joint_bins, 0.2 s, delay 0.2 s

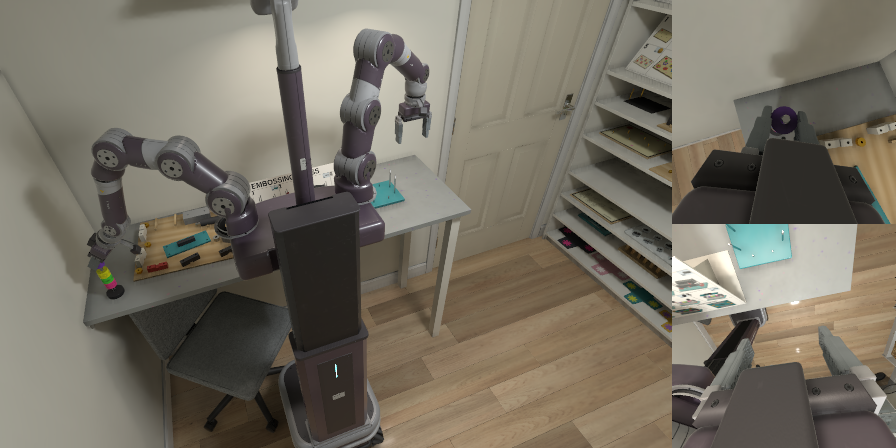R joints 59 11 -1 117 0 53 -59, 230 -470 387, 0 0 -100, 0 -100 0, 94. L joints 67 42 25 97 -5 -25 2, 269 660 165, 28 58 -77, 90 -44 0, 34. Torso joints 958. Base. Camera -912 182 1094, 73 -22 -65, -33 -94 -5

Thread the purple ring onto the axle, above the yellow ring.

128 128 128 128 128 128 128 255 128 130 129 127 128 126 128 66 128 128 128 128
